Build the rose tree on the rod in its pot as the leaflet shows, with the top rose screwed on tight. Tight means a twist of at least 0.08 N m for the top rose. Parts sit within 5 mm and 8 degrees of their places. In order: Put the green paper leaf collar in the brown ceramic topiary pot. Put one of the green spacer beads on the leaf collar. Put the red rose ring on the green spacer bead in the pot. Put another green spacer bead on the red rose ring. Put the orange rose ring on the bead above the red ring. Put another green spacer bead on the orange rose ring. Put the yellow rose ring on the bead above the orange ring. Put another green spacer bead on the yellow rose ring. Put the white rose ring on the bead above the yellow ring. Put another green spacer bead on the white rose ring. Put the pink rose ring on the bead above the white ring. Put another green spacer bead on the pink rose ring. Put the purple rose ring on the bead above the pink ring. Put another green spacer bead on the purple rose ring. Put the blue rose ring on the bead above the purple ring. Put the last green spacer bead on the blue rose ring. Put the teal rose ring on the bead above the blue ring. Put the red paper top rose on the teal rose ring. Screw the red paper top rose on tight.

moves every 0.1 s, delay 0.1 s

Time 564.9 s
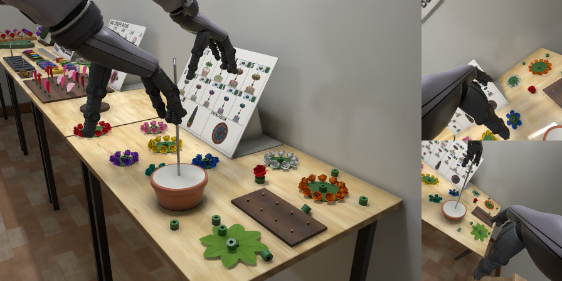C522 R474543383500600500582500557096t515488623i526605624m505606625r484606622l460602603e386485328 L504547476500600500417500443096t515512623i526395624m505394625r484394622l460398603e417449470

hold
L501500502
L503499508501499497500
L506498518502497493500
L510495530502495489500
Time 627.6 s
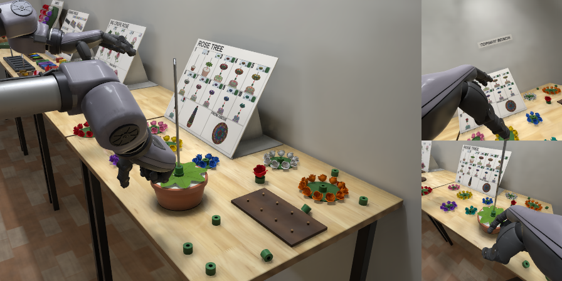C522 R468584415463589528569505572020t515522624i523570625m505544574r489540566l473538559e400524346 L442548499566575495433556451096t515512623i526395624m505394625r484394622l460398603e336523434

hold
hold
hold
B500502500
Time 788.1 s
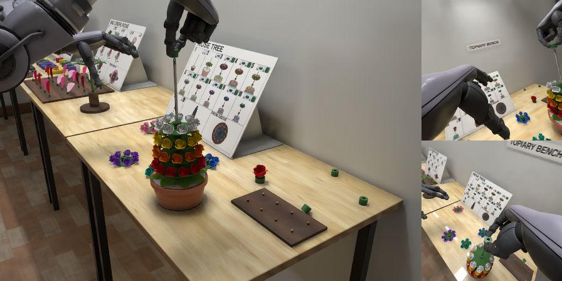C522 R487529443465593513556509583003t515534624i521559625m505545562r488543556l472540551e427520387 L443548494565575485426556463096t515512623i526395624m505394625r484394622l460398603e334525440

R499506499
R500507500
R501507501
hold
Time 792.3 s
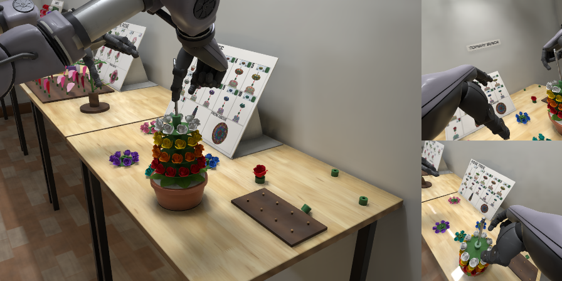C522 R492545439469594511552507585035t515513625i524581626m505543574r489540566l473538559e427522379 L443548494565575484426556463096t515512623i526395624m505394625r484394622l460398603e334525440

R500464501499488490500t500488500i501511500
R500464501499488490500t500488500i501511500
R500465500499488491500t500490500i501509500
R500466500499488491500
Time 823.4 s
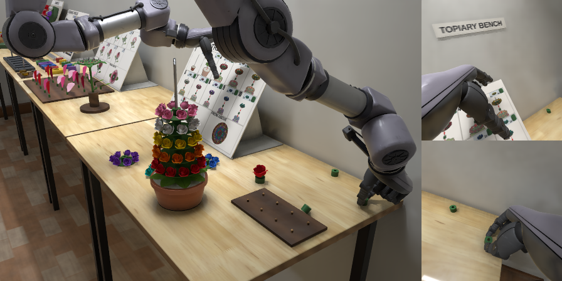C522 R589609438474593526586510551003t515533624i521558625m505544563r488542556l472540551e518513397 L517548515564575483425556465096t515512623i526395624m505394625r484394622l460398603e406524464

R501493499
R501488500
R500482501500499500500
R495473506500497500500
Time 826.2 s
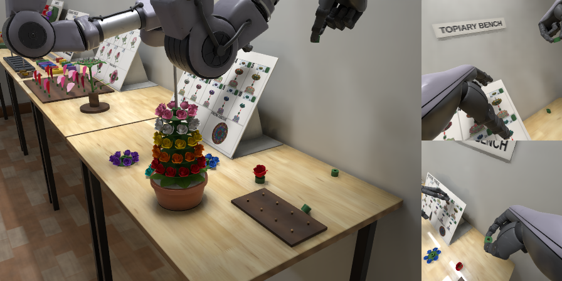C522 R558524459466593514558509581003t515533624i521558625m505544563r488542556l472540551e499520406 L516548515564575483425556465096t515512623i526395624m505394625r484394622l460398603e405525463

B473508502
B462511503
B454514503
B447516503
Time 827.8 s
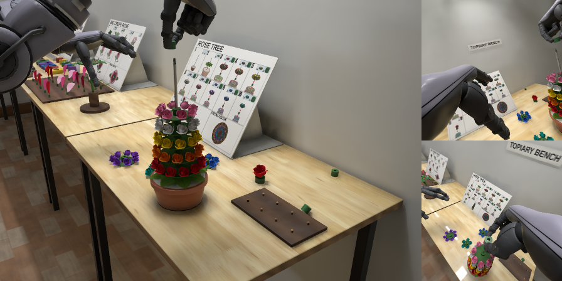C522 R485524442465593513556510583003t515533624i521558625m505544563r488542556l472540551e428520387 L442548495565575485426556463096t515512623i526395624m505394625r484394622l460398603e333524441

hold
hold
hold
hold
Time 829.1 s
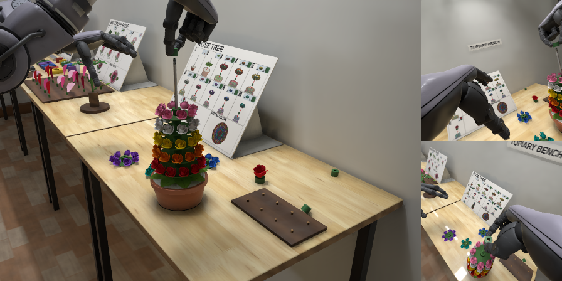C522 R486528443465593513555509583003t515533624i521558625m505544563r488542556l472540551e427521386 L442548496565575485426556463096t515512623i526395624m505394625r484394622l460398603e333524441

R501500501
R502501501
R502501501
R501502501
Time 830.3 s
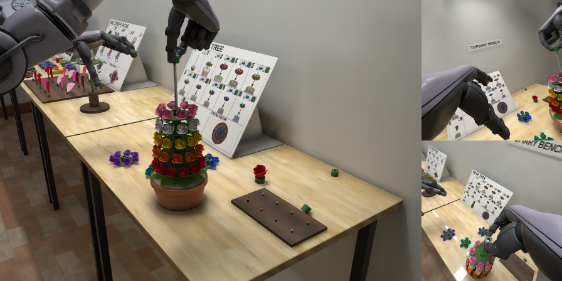C522 R487532443465593512555510583003t515533624i521558625m505544563r488542556l472540551e426521385 L442548496565575485426556463096t515512623i526395624m505394625r484394622l460398603e333525441

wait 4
R501500500
hold
hold
R500507500
R500516500
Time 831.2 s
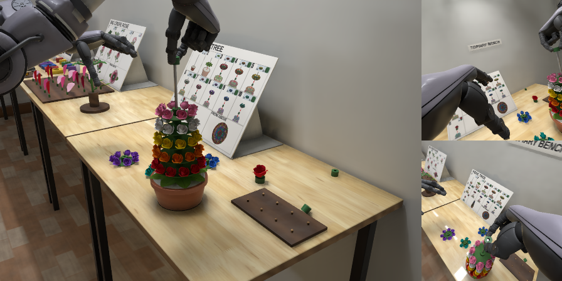C522 R487532443465593513555509583003t515533624i521558625m505544563r488542556l472540551e426521385 L442548496565575485426556463096t515512623i526395624m505394625r484394622l460398603e333524441

R500526500
R501533500
R501534501
R500533501
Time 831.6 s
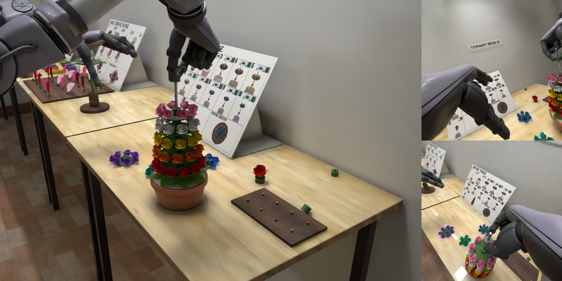C522 R487544443465593512555510583004t515533624i521558625m505544563r488542556l472540551e423523383 L442548496565575485426556463096t515512623i526395624m505394625r484394622l460398603e333524441

R500524501
R500515501
R500508500
R500503500
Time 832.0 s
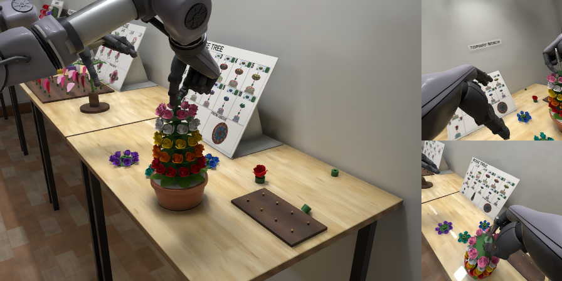C522 R487554443465593513555510583004t515532624i521557625m505544563r488542556l472540551e421523381 L442548496565575485426556463096t515512623i526395624m505394625r484394622l460398603e333524441

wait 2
Rt501507498i499495498m500501500
Rt501502499i500498499m500501500
Rt500499500i500501500m500499500
Rm500499500
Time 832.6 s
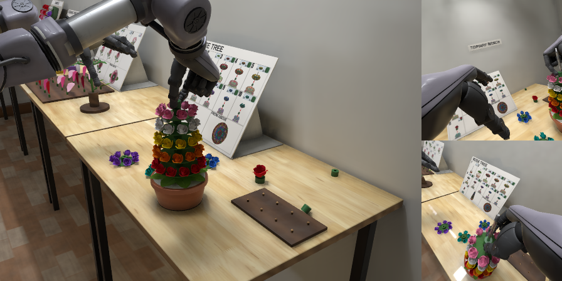C522 R487554443465593513555510583005t515531624i521558625m505545563r488542556l472540551e421523381 L442548496565575485426556463096t515512623i526395624m505394625r484394622l460398603e333525441

Rt500499500i500501500
Ri500501500
Rt500497500i500503500
Rt500495500i500506500m500500503r500499503l500499502
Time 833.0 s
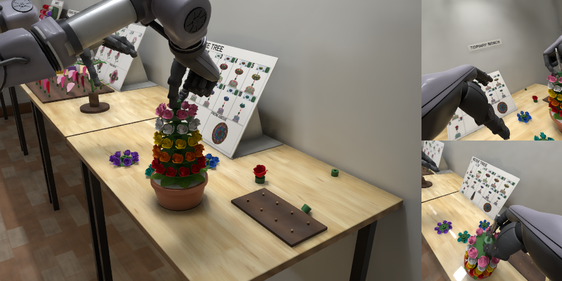C522 R487554443465593513555510583007t515530624i522559625m505544563r488542556l472540551e421523381 L442548496565575485426556463096t515512623i526395624m505394625r484394622l460398603e333525441

Rt500496500m500500506r500499505l500499504
Rt500499500i500504500m500501507r500499505l500498506
Rm500500506r500499506
Rm500499505r500499505l500499504
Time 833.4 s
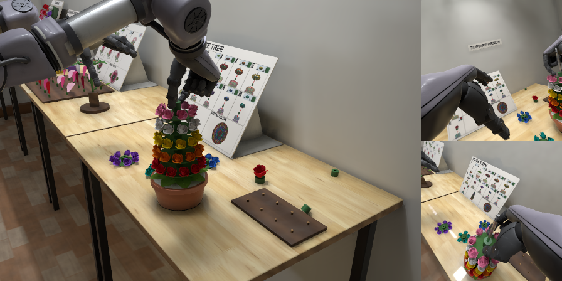C522 R487554443465593513555510583014t515526624i522565625m505544569r488541561l473538556e421523381 L442548496565575485426556463096t515512623i526395624m505394625r484394622l460398603e333524441

Rm500499504r500499504l500500503
hold
hold
R501490500t500496500i500504500
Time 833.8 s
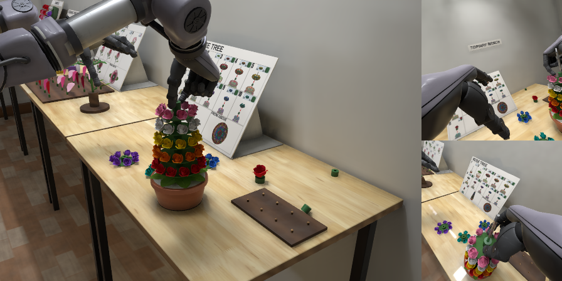C522 R487554443465593513555510583013t515527624i522566625m505543574r489540566l473538559e421523381 L442548496565575485426556463096t515512623i526395624m505394625r484394622l460398603e333524441

R503479499t500493500i501508500
R510472495t500490500i501510500
R515471492500499500500t500489500i501511500
R513471493500496497500t500489500i501511500
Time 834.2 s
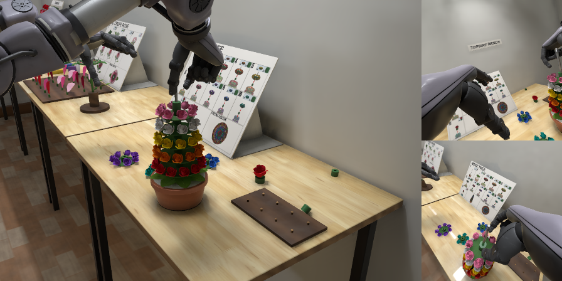C522 R491543441466593513555509583028t515517624i523576625m505543574r489540566l473538559e427522381 L442548496565575485426556463096t515512623i526395624m505394625r484394622l460398603e333525441

R506472496499492494500t500489500i501511500
R501473499499490492500t500489500i501511500
R500474501499489491500t500490500i501509500
R499473500499489491500t500494500
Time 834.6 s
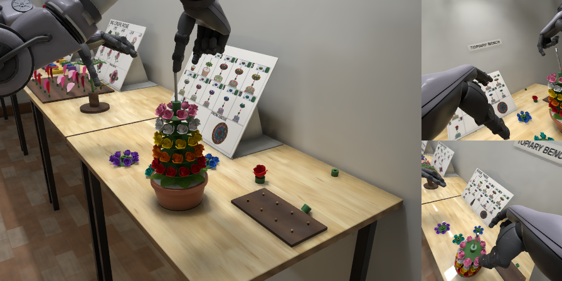C522 R493530440477597507542504591050t515502625i525591625m505543574r489540566l473538559e431520383 L442548496565575485426556463096t515512623i526395624m505394625r484394622l460398603e333525441

R498474500500490492500i500502500
R498484500500493495500
hold
hold
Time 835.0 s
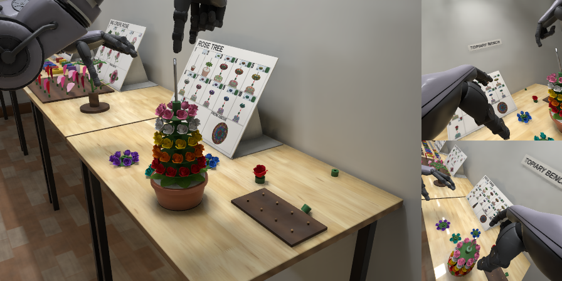C522 R492524440483598505535501594052t515501625i525592625m505543574r489540566l473538559e433519385 L442548496565575485426556463096t515512623i526395624m505394625r484394622l460398603e333525441

hold
B500503500
B501512500
B501525500
B500537500
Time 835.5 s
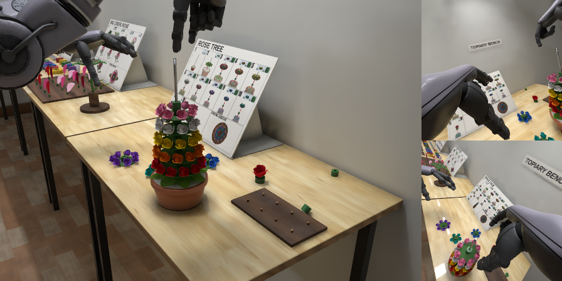C522 R491524442483598505535501594052t515501625i525592625m505543574r489540566l473538559e430519390 L441548498565575485426556462096t515512623i526395624m505394625r484394622l460398603e331524445

B500548500
B500556501
B501559501
B501562500
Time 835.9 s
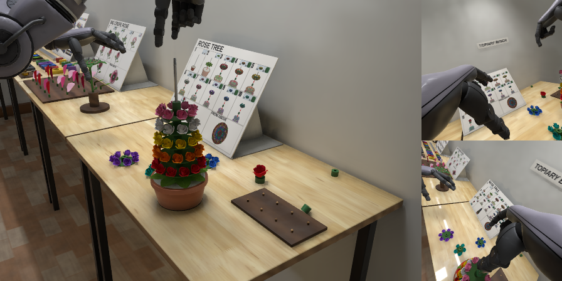C522 R477524464483598505534501594052t515501625i525592625m505543574r489540566l473538559e417519409 L426548519565575485426556462096t515512623i526395624m505394625r484394622l460398603e317524464

B501561500
B500557500
B500550500
B500540500
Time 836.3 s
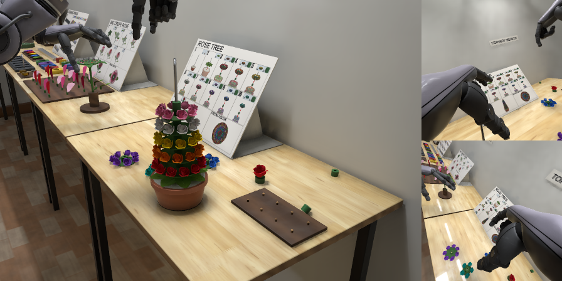C522 R464524483483598505535501594052t515501625i525592625m505543574r489540566l473538559e403519430 L413548539565575485426556463096t515512623i526395624m505394625r484394622l460398603e303524486

B501528501
B501516500
hold
hold
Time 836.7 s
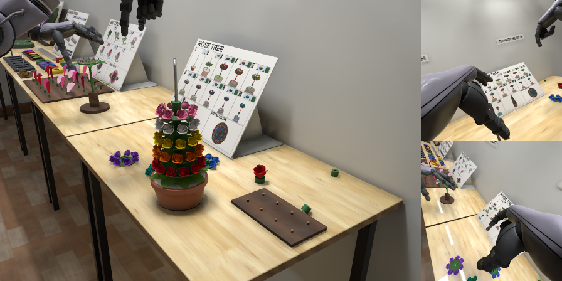C522 R458524493483598505534501594052t515501625i525592625m505543574r489540566l473538559e398519438 L407548548565575485426556463096t515512623i526395624m505394625r484394622l460398603e298525493

hold
hold
hold
hold
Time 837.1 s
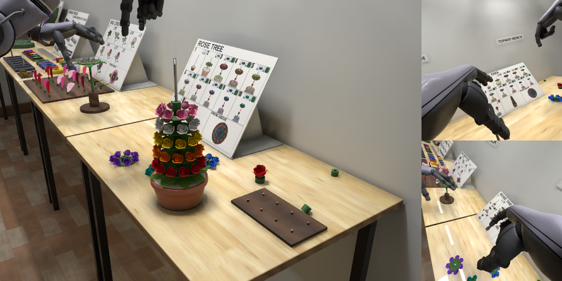C522 R458524492483598505534501594052t515501625i525592625m505543574r489540566l473538559e398519437 L408548547565575485426556463096t515512623i526395624m505394625r484394622l460398603e299524492

hold
R496519499500500499500
R492539499
R489549499499500499500
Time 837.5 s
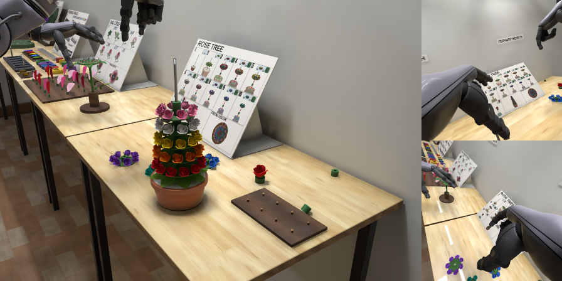C522 R456532492484599505534501594052t515501625i525592625m505543574r489540566l473538559e393521435 L408548547565575485426556463096t515512623i526395624m505394625r484394622l460398603e299525492

R490548500499501498500
R491546499500501498500
R491545498500500498500
R492546497500500498500
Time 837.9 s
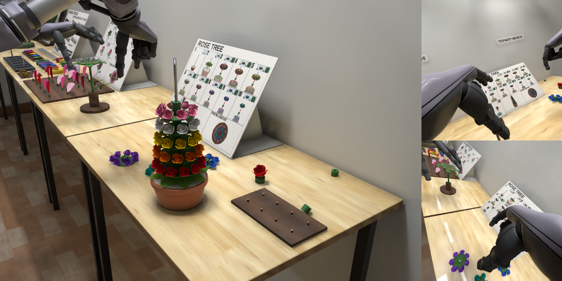C522 R452553491486599504535501594052t515501625i525592625m505543574r489540566l473538559e382524432 L407548547565575485426556463096t515512623i526395624m505394625r484394622l460398603e299524492

R492546498500500498500
R492546498499501498500
R493545498499501497500
R494546499
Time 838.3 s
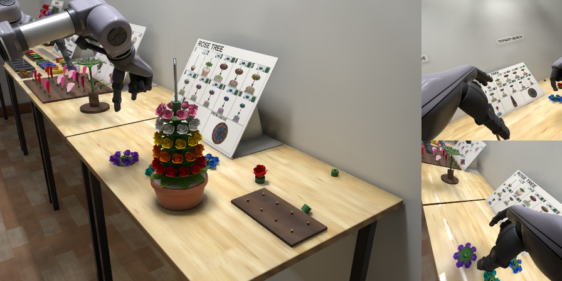C522 R449577490489599503535501593052t515501625i525592625m505543574r489540566l473538559e376525430 L407548547565575485426556463096t515512623i526395624m505394625r484394622l460398603e299524492

R494547499500500498500
R494545499
R495540499500501498500
R498535499
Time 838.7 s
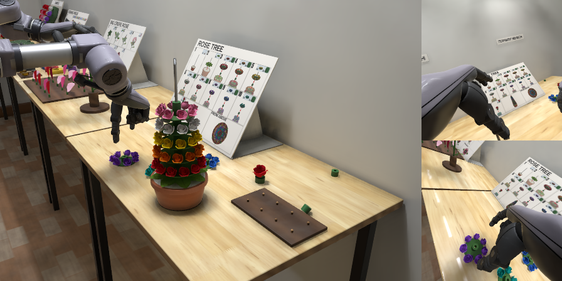C522 R447594490491600503536501593052t515501625i525592625m505543574r489540566l473538559e376525430 L407548547565575485426556463096t515512623i526395624m505394625r484394622l460398603e299524492

R500530499
R501517499
hold
hold
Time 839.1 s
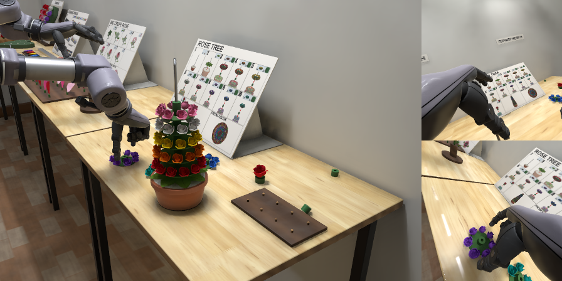C522 R447602489491600503536500593052t515501625i525592625m505543574r489540566l473538559e378525430 L407548547565575485426556462096t515512623i526395624m505394625r484394622l460398603e299524492

R501503501
R502507503
R502508503
R501508502
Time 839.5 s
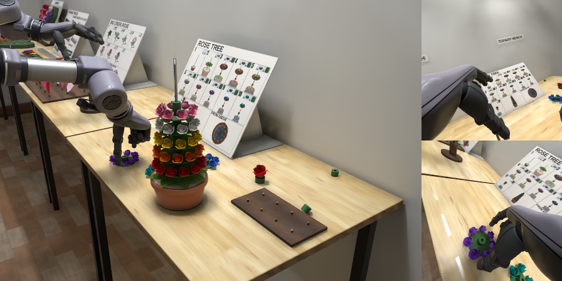C522 R447605490491600503536500593052t515501625i525592625m505543574r489540566l473538559e379525432 L407548547565575485426556463096t515512623i526395624m505394625r484394622l460398603e299524492

R500509500
R501508500
hold
R500501500
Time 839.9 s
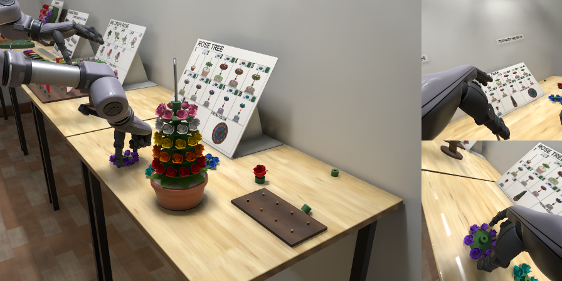C522 R448607490491600503536500593052t515501625i525592625m505543574r489540566l473538559e381524432 L407548547565575485426556463096t515512623i526395624m505394625r484394622l460398603e299524492

hold
hold
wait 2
R500502500t500503500i499496500
R500504500t500504500i499494500
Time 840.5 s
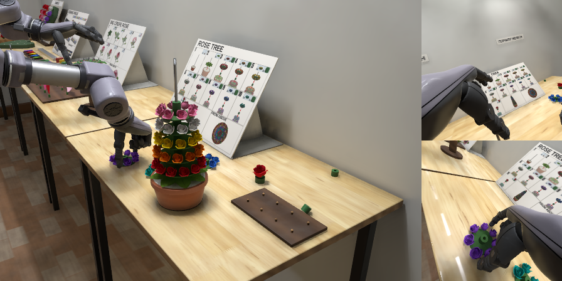C522 R447608490491600503536500593052t515501625i525592625m505543574r489540566l473538559e381524433 L407548547565575485426556463096t515512623i526395624m505394625r484394622l460398603e299524492

Rt500504500
Rt500504500i499494500
Rt500504500i499494500
Rt500504500
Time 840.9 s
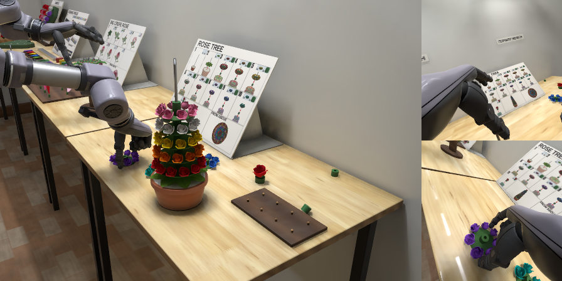C522 R448609490491600503536500593043t515506624i524583626m505543574r489540566l473538559e381524433 L407548547565575485426556463096t515512623i526395624m505394625r484394622l460398603e299524492

Rt500499500i500499500
Rt501504500i500496500m500500499
Rt501508500i500491499m500500497r500500497l500500497
hold
Rt500509500i499491500m500500497r500500497
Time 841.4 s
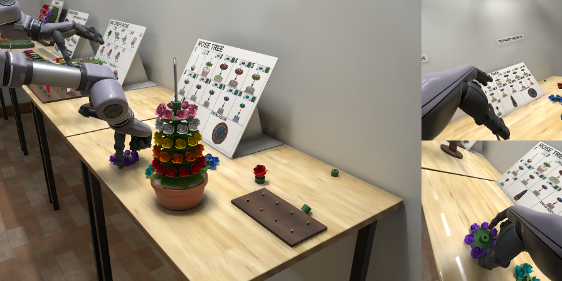C522 R447609490491600503536500593040t515507624i524581625m505543572r489540563l473538557e381524433 L407548547565575485426556463096t515512623i526395624m505394625r484394622l460398603e299524492

Rt500509500m500500497r500500497l500500498
Rm500500497l500500498
Rt501509500m500500497r500500497l500500498
Rm500500497r500501497l500500498
